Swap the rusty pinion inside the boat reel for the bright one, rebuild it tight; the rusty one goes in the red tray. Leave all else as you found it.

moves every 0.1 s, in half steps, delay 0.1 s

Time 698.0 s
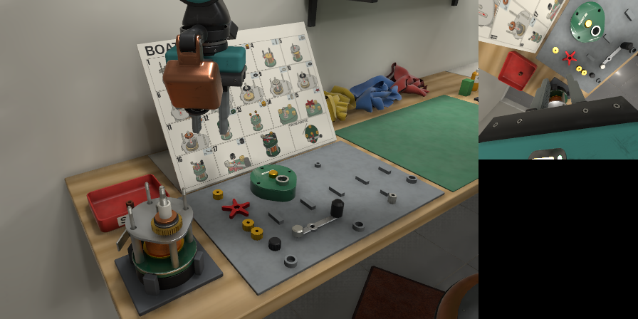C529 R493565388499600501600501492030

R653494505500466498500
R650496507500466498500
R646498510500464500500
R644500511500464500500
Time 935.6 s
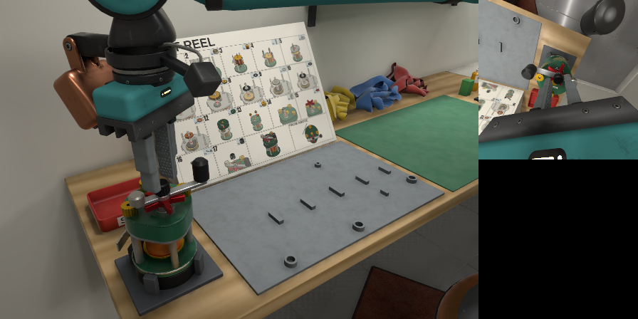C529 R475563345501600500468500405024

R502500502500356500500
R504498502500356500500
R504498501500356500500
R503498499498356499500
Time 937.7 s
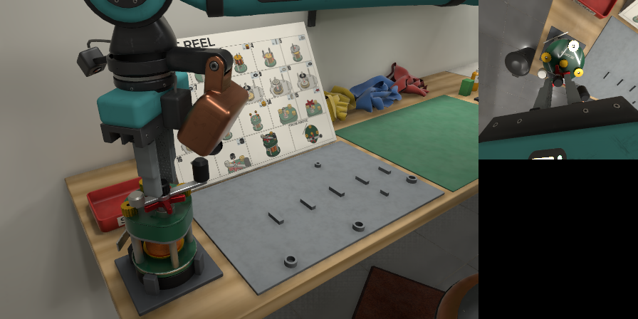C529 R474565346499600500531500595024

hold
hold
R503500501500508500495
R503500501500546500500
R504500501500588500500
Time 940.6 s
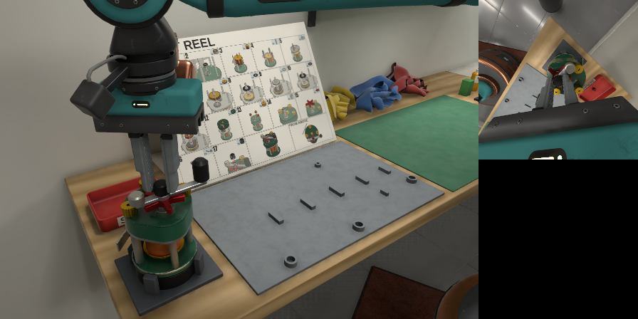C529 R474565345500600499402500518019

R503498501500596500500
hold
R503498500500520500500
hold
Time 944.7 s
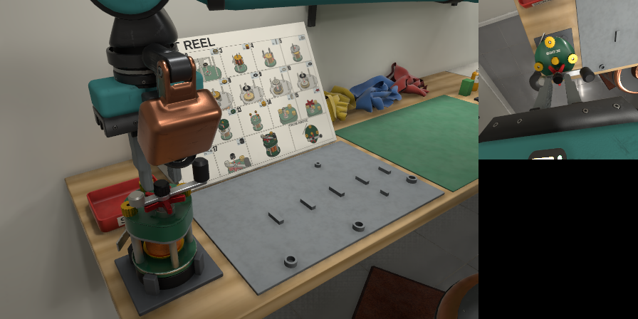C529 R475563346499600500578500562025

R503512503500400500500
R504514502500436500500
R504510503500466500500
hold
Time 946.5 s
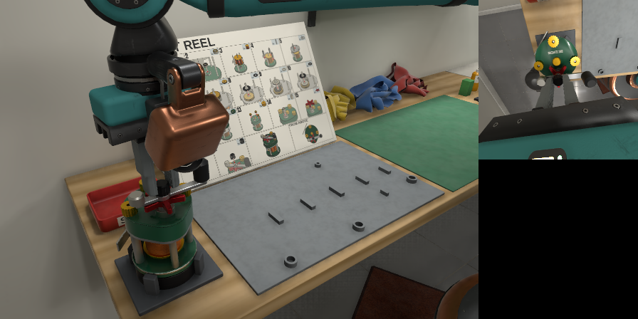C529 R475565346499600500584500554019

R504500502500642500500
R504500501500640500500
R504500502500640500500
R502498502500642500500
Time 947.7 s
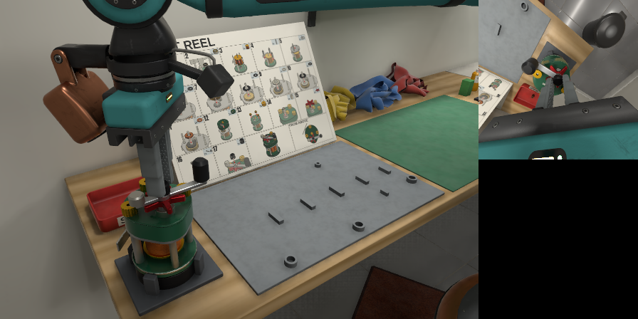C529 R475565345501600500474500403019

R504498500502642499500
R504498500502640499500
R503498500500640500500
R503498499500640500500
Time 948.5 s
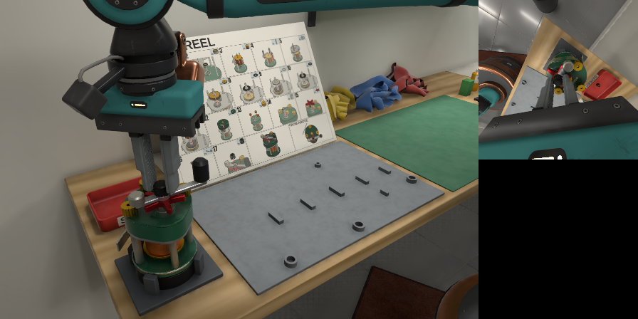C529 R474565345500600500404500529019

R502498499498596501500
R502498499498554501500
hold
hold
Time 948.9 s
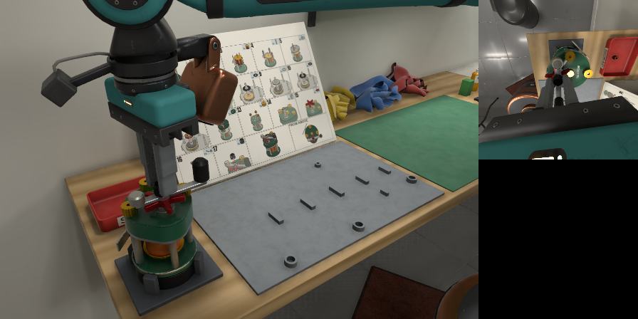C529 R474565346500600500432500573019

hold
hold
R503498500500498500514
R501498499500498500506
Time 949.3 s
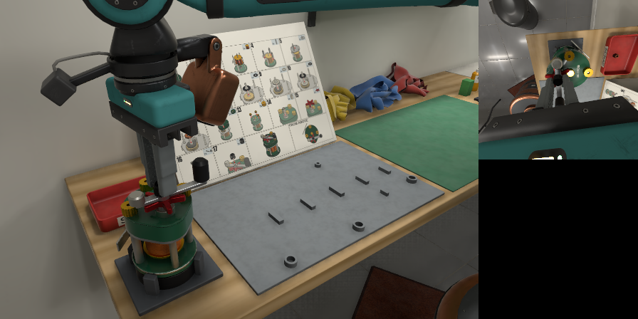C529 R474565346500600500433500574020

R501498501
hold
R503496503499492501500
R503490503499476501500
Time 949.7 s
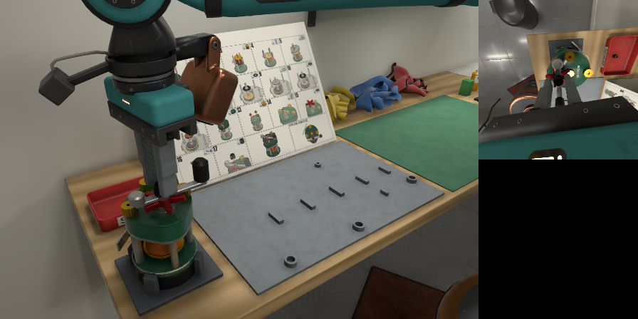C529 R474565345500600500432500573025

R501486501500446500500
R501490501500410500500
R501496502500380500500
R503500501500364500500
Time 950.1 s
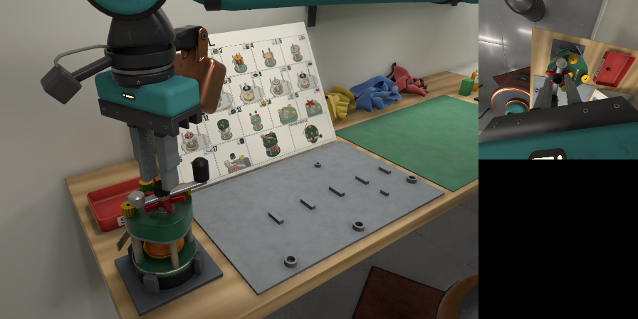C529 R474563345500600500412500547025

R504498500500358500500
R504498501500356500500
R504500502500356500500
R502500502500356500500
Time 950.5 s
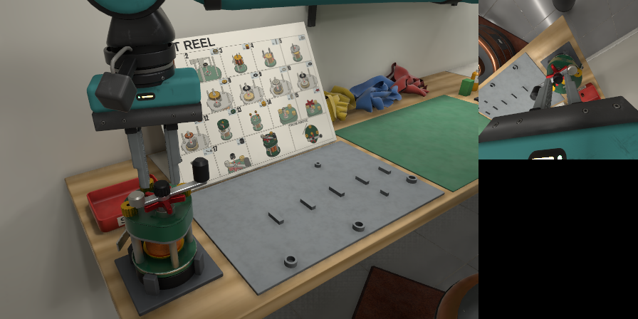C529 R475563345501600500405501469025

R502502501499354502500
R503502500499354502500
R503500500499354501500
R503500501500356500500
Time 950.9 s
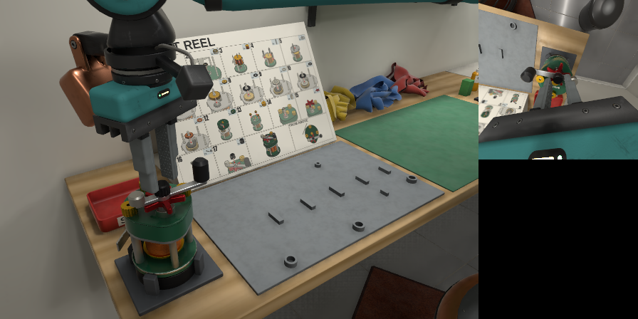C529 R475563345501600500458500409025

R503500501500356500500
R502500502500356500500
R502500500500356500500
R502500501498354499500
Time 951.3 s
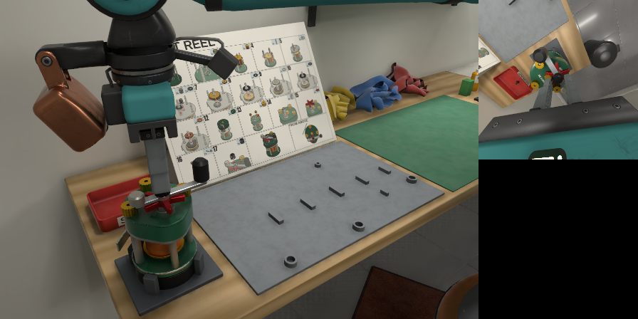C529 R475563346500600501538501407025

R502500501498354499500
R502500501498354499500
R503500500500356500500
R503500501500356500500
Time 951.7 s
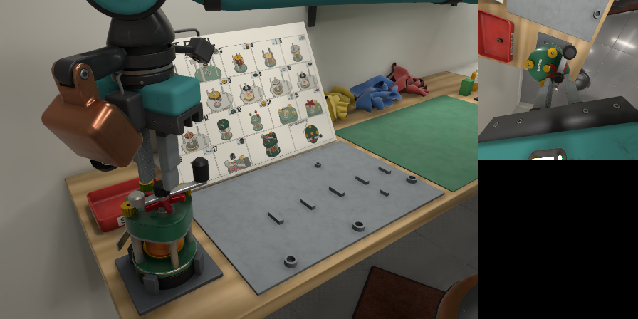C529 R475563346500600501597500475025

R504500501500356500500
R504500502500356500500
R504500501500356500500
R504500501500354500500
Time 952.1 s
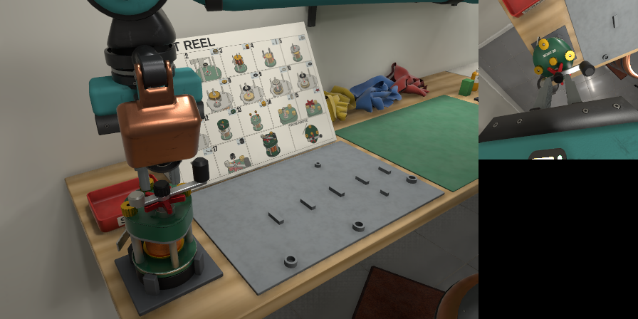C529 R474563346500600501590500545025

R504504500500370500500
R503512500500400500500
R503514500500436500500
R503512501
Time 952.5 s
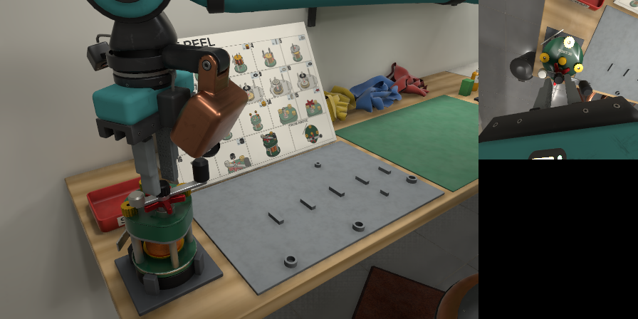C529 R474564346499600500537500593025

R503506501500486500500
hold
hold
hold
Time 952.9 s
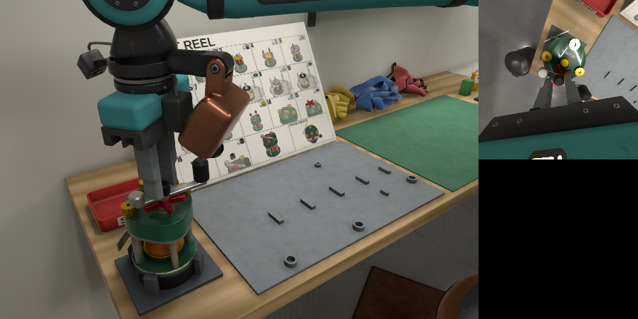C529 R474565346499600500531500595025

R503500501500500500475
hold
hold
hold
R502500499500508500500
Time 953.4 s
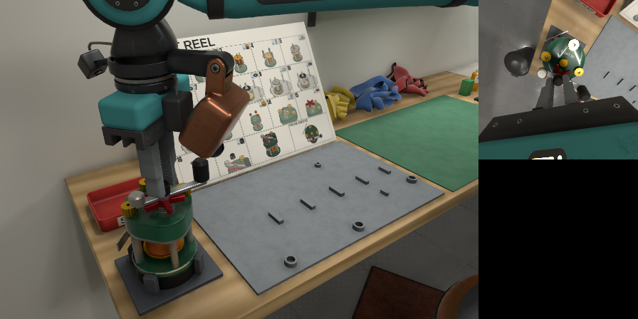C529 R474565346500600500531500595018

R502500499500546500500
R502498499500588500500
R502498499500620500500
R502498499500634500500
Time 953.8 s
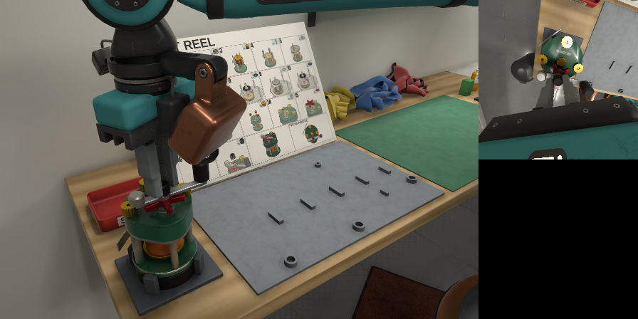C529 R475565346500600500564500577018

R503498500500640500500
R502498501500642500500
R504498502500642500500
R503498503499642502500
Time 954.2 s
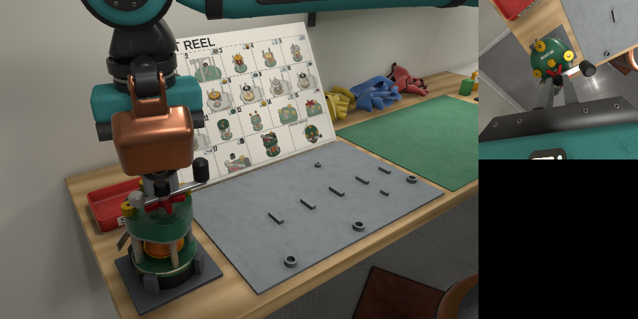C529 R475565346500600500600500508018

R502498502500642502500
R502498502500642502500
R503498503500642500500
R504498502501640502500
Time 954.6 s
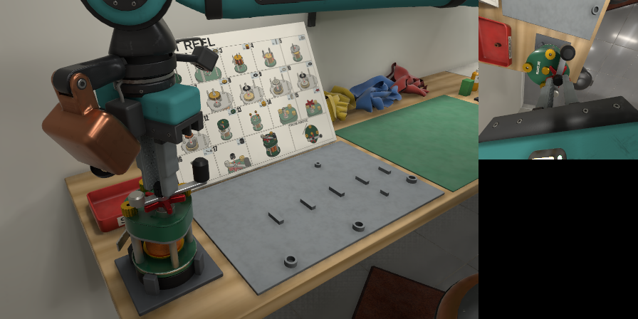C529 R475565346501600500575500434018

R503498503501640501500
R503498502502640501500
R504498502503642499500
R504498501502642499500
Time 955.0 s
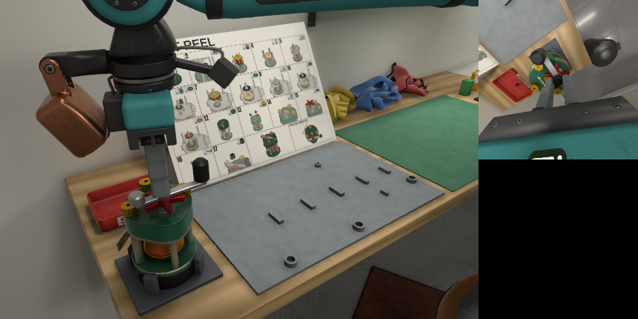C529 R475565346500600500515500401018

R504496500502642500500
R504496499500640500500
R504498499500640500500
R503498501500640500500
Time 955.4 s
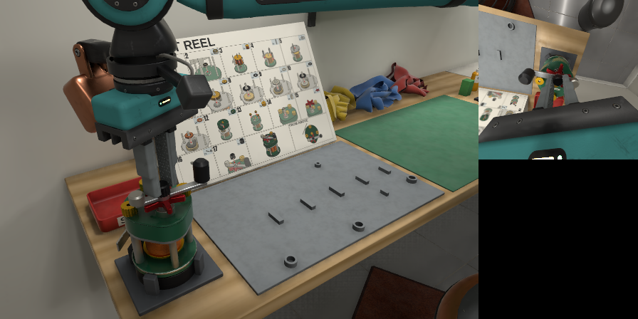C529 R475565345500600500432500427018

R503498500500642500500
R503498500500642500500
R503496499500642500500
R502496498500642500500
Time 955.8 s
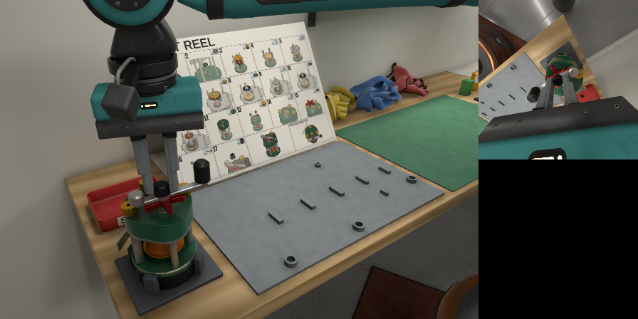C529 R475565345500600500401500488018

R502496498500642500500
R502496498500636500500
R501496497498598501500
R502496499498556501500
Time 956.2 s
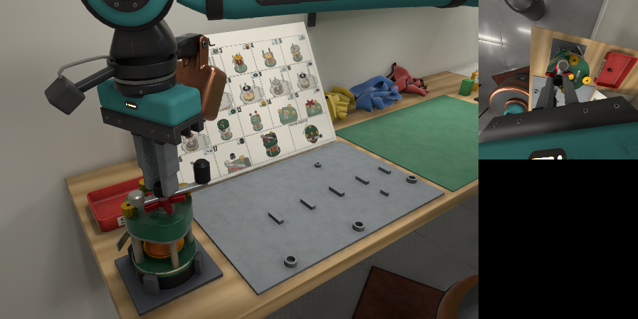C529 R474565345500600500425500566019

hold
hold
R504496501
hold
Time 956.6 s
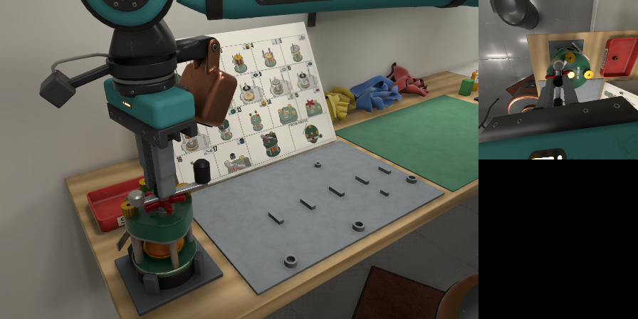C529 R474565345500600500431500572018

R504496501500512500500
R504496501500532500500
R504496501500540500500
hold
hold
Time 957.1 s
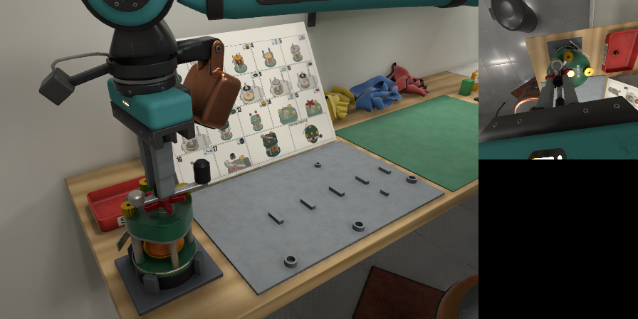C529 R474565345499600500442500582018

R503496499498508499500
hold
hold
R504496500500502500500
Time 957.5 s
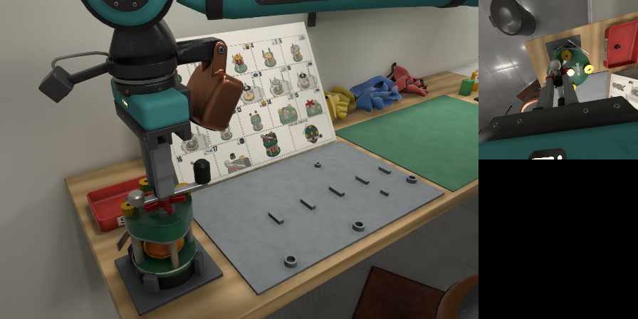C529 R474565345500600500445500584018

hold
hold
R504496500500502500515
R504496500500500500507
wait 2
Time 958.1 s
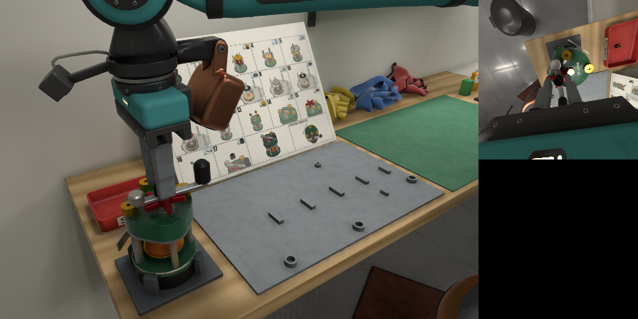C529 R474564345500600500446500584025

hold
R501502503
hold
hold
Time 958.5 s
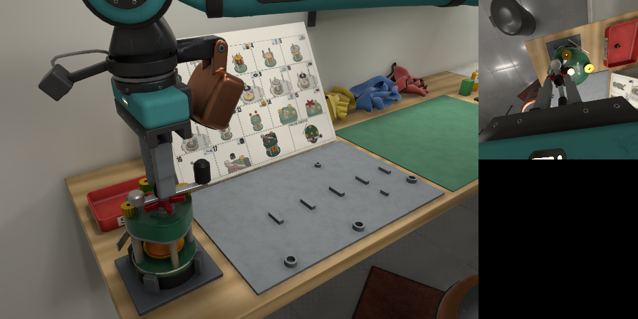C529 R474565345500600500446500584025

hold
hold
R502486501
R502468501500500500515
R503450499
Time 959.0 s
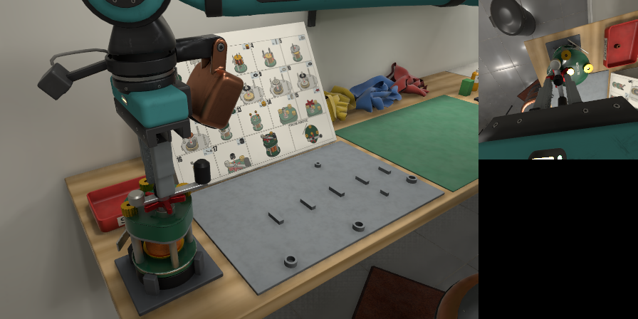C529 R474564345500600500446500584027

R503438499500500500540
R502424501500500500540
R502414501500500500540
R502422501500500500530
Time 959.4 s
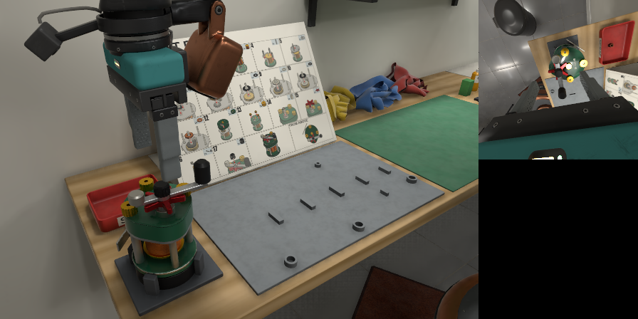C529 R474553345500600500446500584091

R503440502
R503464502
hold
hold
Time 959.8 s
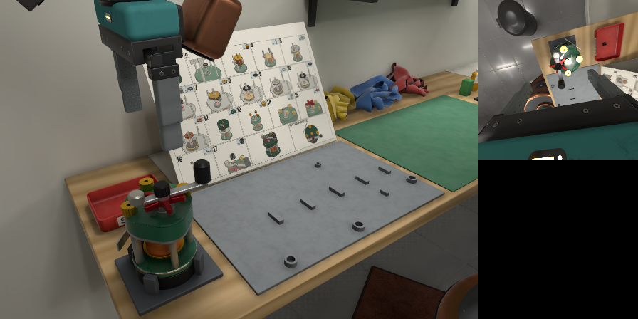C529 R474544345500600500446500584110

hold
hold
hold
hold
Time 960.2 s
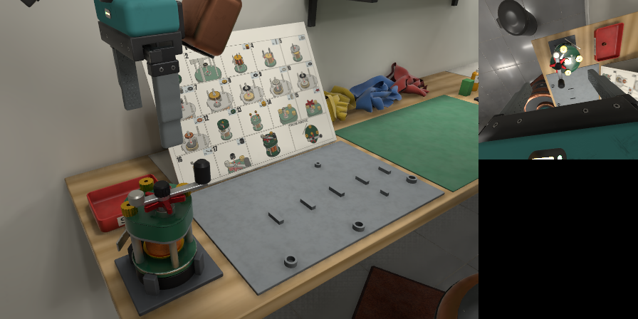C529 R474543345500600500446500584110

hold
hold
hold
hold
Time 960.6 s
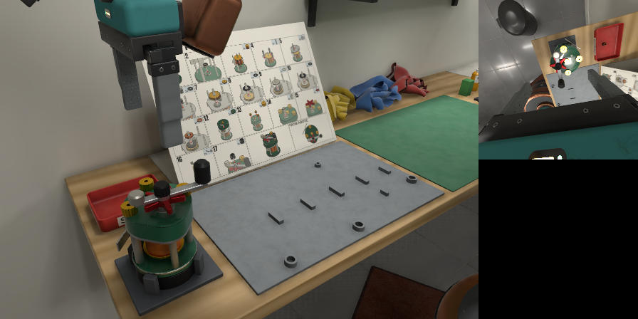C529 R474543345500600500446500584110

done
